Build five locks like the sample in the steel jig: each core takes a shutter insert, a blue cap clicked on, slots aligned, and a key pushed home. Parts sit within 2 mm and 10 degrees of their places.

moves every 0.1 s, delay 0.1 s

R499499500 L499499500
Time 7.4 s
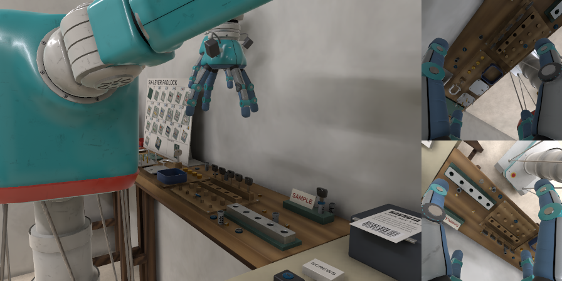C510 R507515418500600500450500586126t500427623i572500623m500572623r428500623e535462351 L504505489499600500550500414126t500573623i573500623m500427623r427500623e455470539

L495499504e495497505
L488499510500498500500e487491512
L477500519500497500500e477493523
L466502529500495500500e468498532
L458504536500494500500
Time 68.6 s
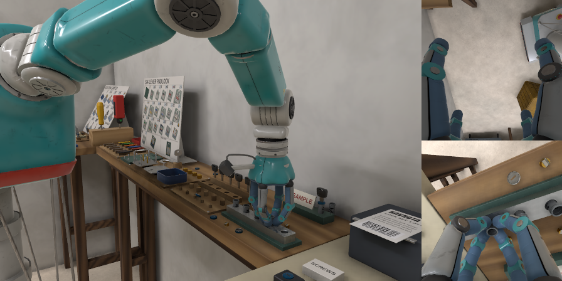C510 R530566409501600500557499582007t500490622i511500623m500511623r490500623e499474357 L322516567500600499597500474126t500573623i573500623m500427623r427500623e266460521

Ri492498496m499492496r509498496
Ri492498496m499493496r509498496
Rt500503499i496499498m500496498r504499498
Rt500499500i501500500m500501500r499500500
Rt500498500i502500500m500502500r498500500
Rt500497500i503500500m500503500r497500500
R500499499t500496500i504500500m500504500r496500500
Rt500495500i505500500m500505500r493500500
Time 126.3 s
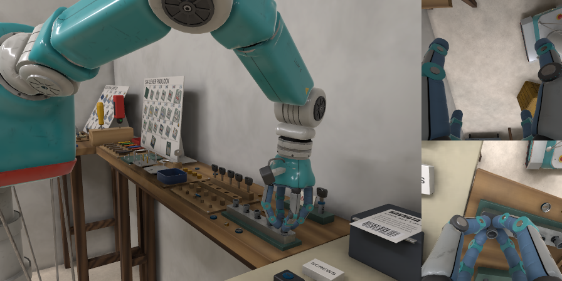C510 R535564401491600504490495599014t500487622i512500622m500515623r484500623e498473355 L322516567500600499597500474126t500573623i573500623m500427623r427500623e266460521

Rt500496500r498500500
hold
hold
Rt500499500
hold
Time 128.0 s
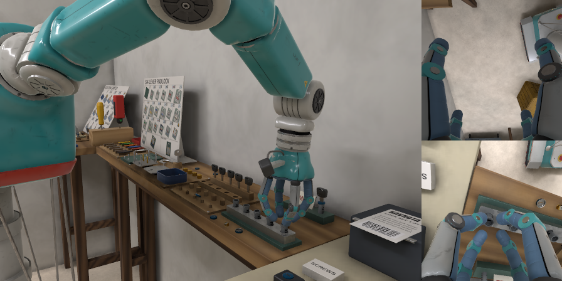C510 R535560404492600503490496599020t500484623i517500623m500517623r483500623e498472355 L322516567500600499597500474126t500573623i573500623m500427623r427500623e266460521

R496495546499502497500t500505500m500495500r504500500 L500499500
R495498553499502497500t500504500i496500500m500495500r504500500
R495499554499502497500t500504500i496500500m500495500r504500500
R495502551498502496500t500503500i496500500m500496500r505500500
R495504546499502496500t500499500i499500500m500499500r501500500
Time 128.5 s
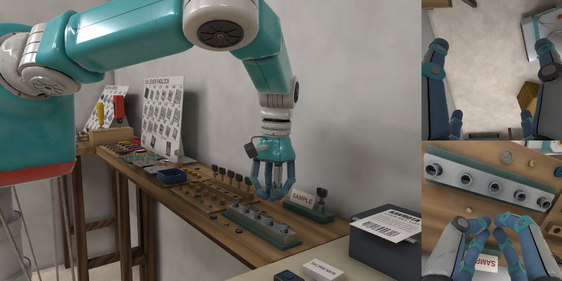C510 R532560430498600500493499600006t500491623i512500623m500510623r488500623e507479369 L322516567500600499597500474126t500573623i573500623m500427623r427500623e266460521

R497507530t500505497i492500496m500491495r508500496
R498508514500501499500t500501500i498500500m500499500r502500500
R499505503t500504498i494500497m500494497r506500497
Rt500508496i488500493m500487493r513500493
Rt500514491i481500487m500480486r520500486
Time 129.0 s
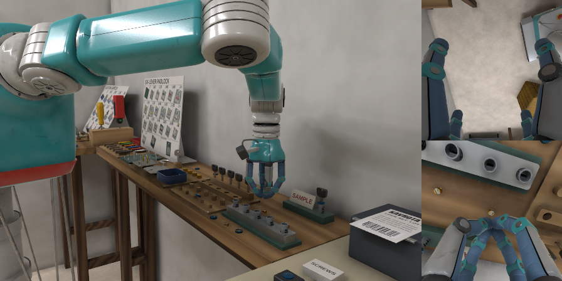C510 R532563439500600500495500600000t500493621i507500621m500506621r493500621e511483375 L322516567500600499597500474126t500573623i573500623m500427623r427500623e266460521

Rt500511493i484500489m500483488r517500489
R500499499t500509495i486500492m500485491r514500491
R499504499i487500493m500487492r513500492
R499511499t500508496
R499516499500499500500i488500493
R499516499t500497502i503500502m500503502r497500502
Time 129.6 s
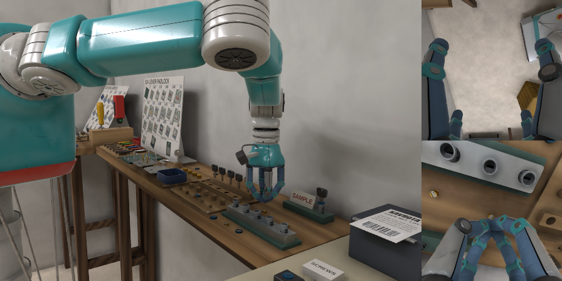C510 R531568438500600500495500600000t500494622i507500621m500506621r493500621e511485376 L322516567500600499597500474126t500573623i573500623m500427623r427500623e266460521

R499512499i502500502r498500502
R500506499t500498501
R500501499
hold
hold
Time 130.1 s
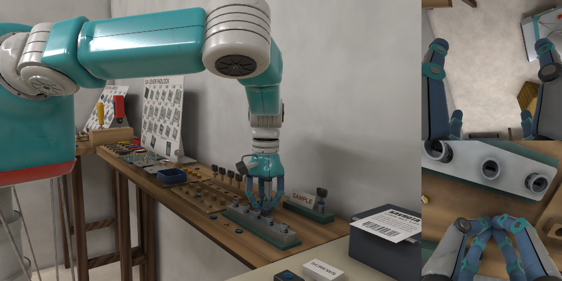C510 R531571438500600500494500600004t500491623i509500623m500509623r491500623e511486377 L322516567500600499597500474126t500573623i573500623m500427623r427500623e266460521

Rr501500500
R499500499
R497500499
R494500499
R490500498e499496498
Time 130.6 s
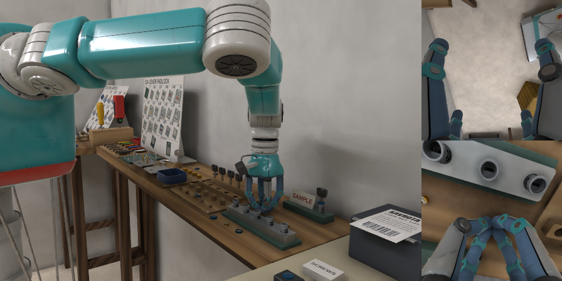C510 R530571438500600500494500600004t500491623i509500623m500509623r490500624e511486377 L322516567500600499597500474126t500573623i573500623m500427623r427500623e266460521

R487500498e499496498
R487500499r502500500e499498497
R489500499r502500499e499497498
R491500499e500499500
R494500499t500501500r503500499
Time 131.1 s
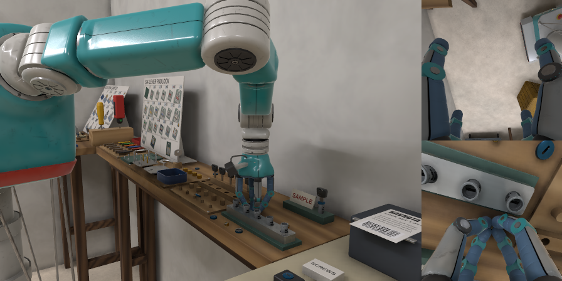C510 R525571438500600500494500600005t500491623i509500623m500509623r491500624e511485376 L322516567500600499597500474126t500573623i573500623m500427623r427500623e266460521

hold
R499499499m500499499
R499496499r503500499
R499491499
R499483499t500501499r502500498
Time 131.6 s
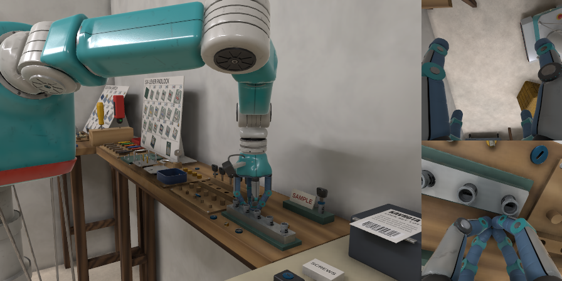C510 R524570438500600500494500600004t500491623i509500623m500509623r492500623e511484375 L322516567499600499597500474126t500573623i573500623m500427623r427500623e266460521

R500480500r500500499
R500482500
R500487500
R500493500
hold
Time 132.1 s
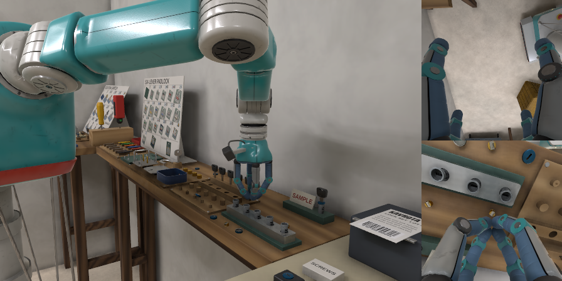C510 R524563438500600500494500600004t500491623i509500623m500509623r491500623e510481374 L322516567500600499597500474126t500573623i573500623m500427623r427500623e266460521

Rt500500501
Rt500500501
R500497500t500500501
R500494500t500500499
R501488505t500500499
R503481514
R507478527499503499500
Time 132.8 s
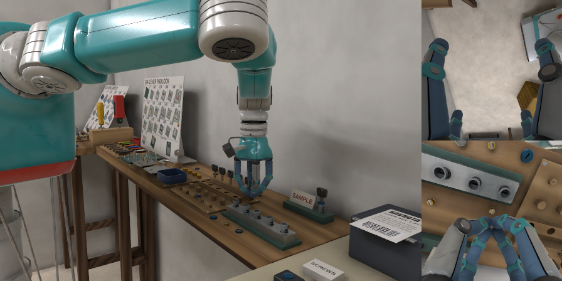C510 R525560439500600500494500600004t500491623i509500623m500509623r491500623e510481375 L322516567500600499597500474126t500573623i573500623m500427623r427500623e266460521

R510480539499508498500
R511483546498512498500
R511487547497515498500
R509500540497517497500e505506543
R507521528498518496500
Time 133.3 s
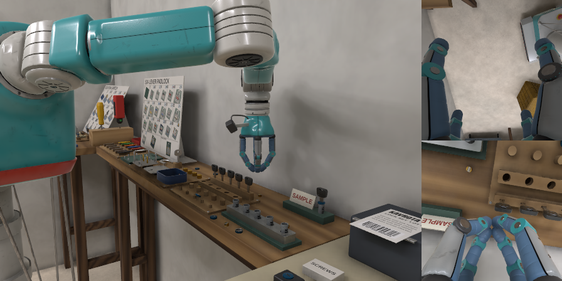C510 R530552461502600496514504599004t500491623i509500623m500509623r491500623e515484397 L322516567500600499597500474126t500573623i573500623m500427623r427500623e266460521

R505529514498515496500
R502524504499511498500
R501512500500506499500
R499504499
hold
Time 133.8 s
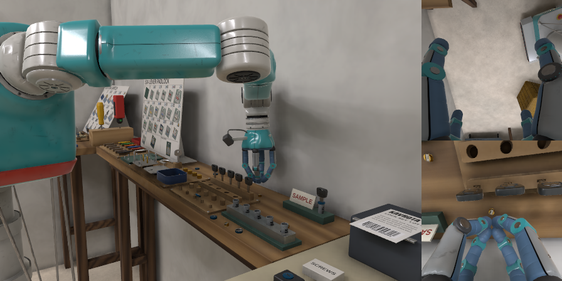C510 R532563466504600492534506594004t500491623i509500623m500509623r491500623e515490403 L322516567500600499597500474126t500573623i573500623m500427623r427500623e266460521

hold
hold
R500504499
R500510498
R500515497
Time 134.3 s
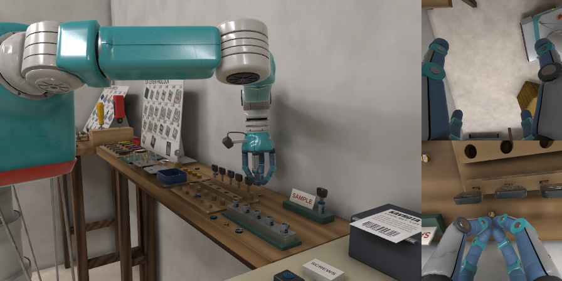C510 R532566466505600492534506594004t500491623i509500623m500509623r491500623e515491403 L322516567500600499597500474126t500573623i573500623m500427623r427500623e266460521

R500516498
R500512498
R500506499
hold
Rr500500501
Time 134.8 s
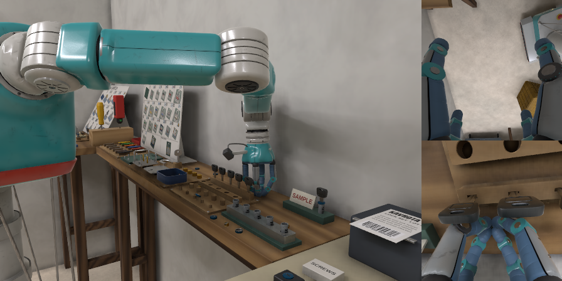C510 R532571466505600493534505594005t500491623i509500623m500509623r491500623e515494404 L322516567500600499597500474126t500573623i573500623m500427623r427500623e266460521

Rt500501500m500500501
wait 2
R500500497m500499500
R501500495
R503500491i499500499m500499499
R505500488
R505500486m500498499
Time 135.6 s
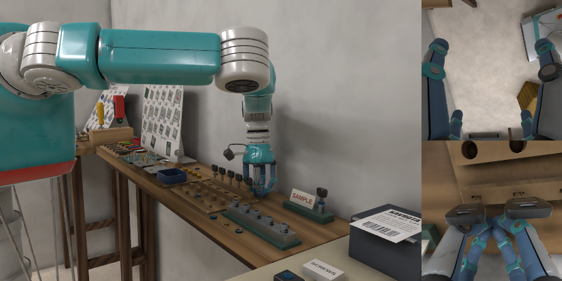C510 R533571463505600493534505594005t500491623i509500623m500510624r491500624e515493401 L322516567500600499597500474126t500573623i573500623m500427623r427500623e266460521

R505499485m500498499r500500499
R506499485
R506500485
R506500486r501500500
R505499488m500498499
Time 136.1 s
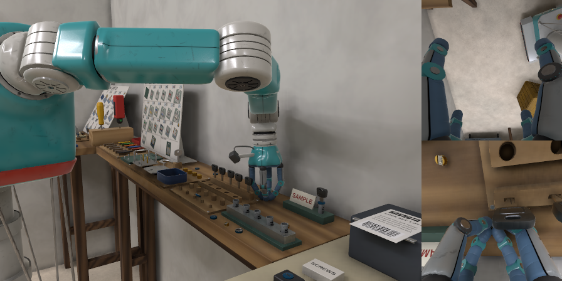C510 R536571456505600493534505594005t500491623i509500623m500509624r491500623e515492396 L322516567500600499597500474126t500573623i573500623m500427623r427500623e266460521

R504499490
R502500493i498500500
Rm500497499
R501499498
R500497499
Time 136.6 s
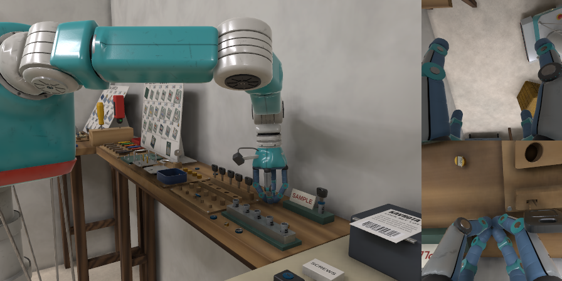C510 R538571453505600493534505594005t500491623i509500623m500509623r491500623e515492393 L322516567500600499597500474126t500573623i573500623m500427623r427500623e266460521

R500494500t500501499m500497498
R499487500
R499480501t500501500i500500499m500499500e500488498
R499480502m500501500
R499484501t500500501r501500500
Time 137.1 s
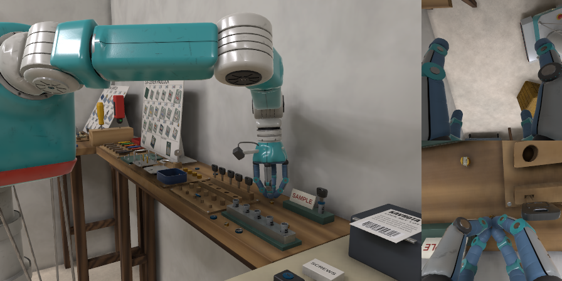C510 R538565454505600493534505594004t500491623i509500623m500509623r491500623e515488393 L322516567500600499597500474126t500573623i573500623m500427623r427500623e266460521

R500491500t500500499r501500500
Rt500500499r500500499
Rr500500499
hold
R499498500
R498498502
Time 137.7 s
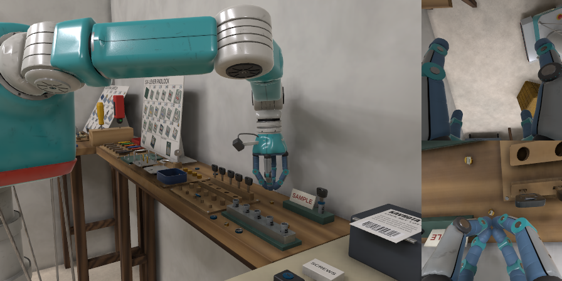C510 R538563454505600493534505594005t500491623i509500623m500509623r491500623e515487393 L322516567500600499597500474126t500573623i573500623m500427623r427500623e266460521

R496498507500499499500
R491498517501498499500
R485498526501497500500
R479499537501495500500
R475499546501494499500
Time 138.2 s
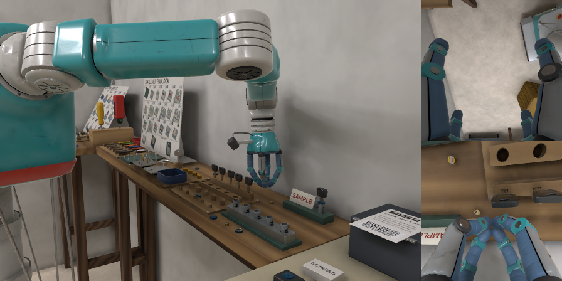C510 R533563462505600494530504595005t500491623i509500623m500509623r491500623e515489401 L322516567500600499597500474126t500573623i573500623m500427623r427500623e266460521

R472499550502494499500e497504541
R472498550502494499500e495504543 Le500500500
R472498550501494499500
R472500549501494499500
R473497550502494499500
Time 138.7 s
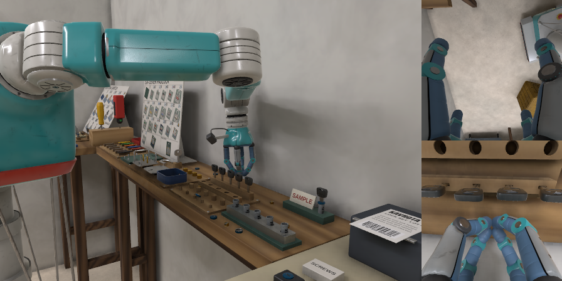C510 R518563489507600496519502598005t500491623i509500623m500509623r491500623e511493424 L322516567500600499597500474126t500573623i573500623m500427623r427500623e266460521

R473498549502494499500
R473498549502494499500
R474498545501494499500e477503541
R481498532501496499500e481501531
R489498518501498499500
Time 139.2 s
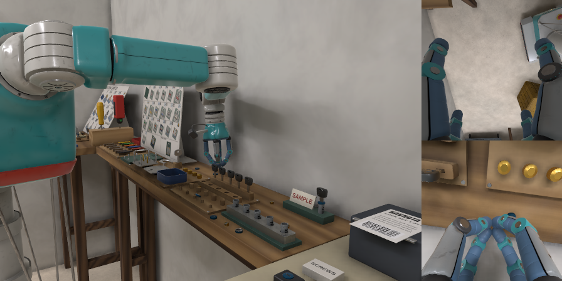C510 R504563514509600499508500600005t500491623i509500623m500509623r491500623e501496445 L322516567500600499597500474126t500573623i573500623m500427623r427500623e266460521

R496498507501499500500
hold
R500498500
hold
R500499499
R501504499
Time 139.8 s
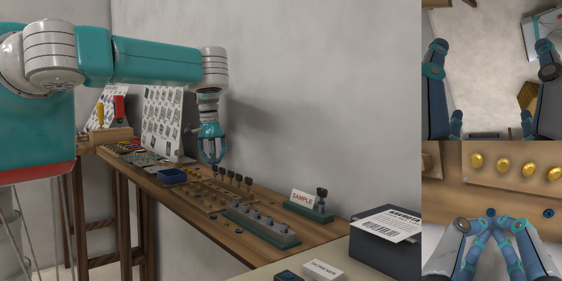C510 R503563518509600500507499600005t500491623i509500623m500509623r491500623e499496447 L322516567500600499597500474126t500573623i573500623m500427623r427500623e266460521

R501510499
R501515498
R501516499
R501512499
R500506499
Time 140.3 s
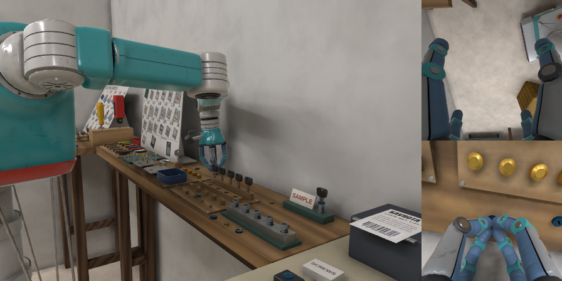C510 R504570517509600500507499600005t500491623i509500623m500509623r491500623e499500447 L322516567500600499597500474126t500573623i573500623m500427623r427500623e266460521

R500501499
R500501499m500500501
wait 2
R501501496t500502499i497500498m500498499r503500498
R501501494t500506497i492500496m500493496r508500496
R503501490t500508496i489500494m500490494r511500494
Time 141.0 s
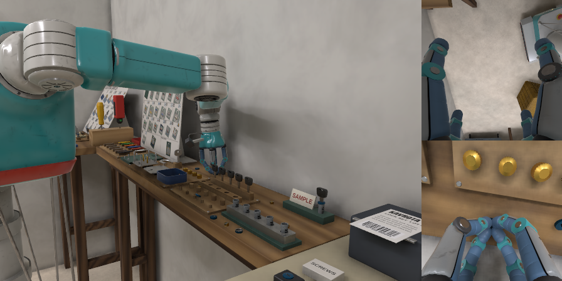C510 R504571517509600501507498600003t500491623i509500622m500508622r491500622e499500446 L322516567500600499597500474126t500573623i573500623m500427623r427500623e266460521

R504501487t500506497i490500495m500491495
R504501484t500507496i490500494m500491495r510500495
R504500484t500505497i492500495m500492496r508500495
R505500484i491500495r509500495
R505500484t500498501i502500501m500502502r498500501
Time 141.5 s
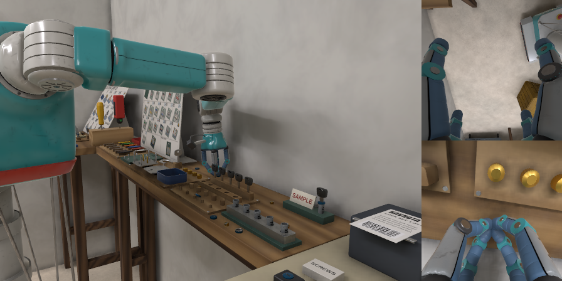C510 R506571511509600501507498600000t500493622i507500622m500507621r493500622e504500440 L322516567500600499597500474126t500573623i573500623m500427623r427500623e266460521

R504500483r498500502
R504501483m500502502e508496486
R505501484e507496487
R505502485e506498487
R504502487e504499492
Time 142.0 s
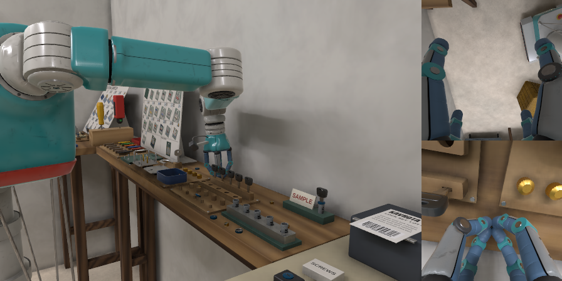C510 R508571503509600501507498600005t500491623i509500623m500509623r491500624e507498433 L322516567500600499597500474126t500573623i573500623m500427623r427500623e266460521

R502502490
Rm500500501
hold
R500500498
R500497498
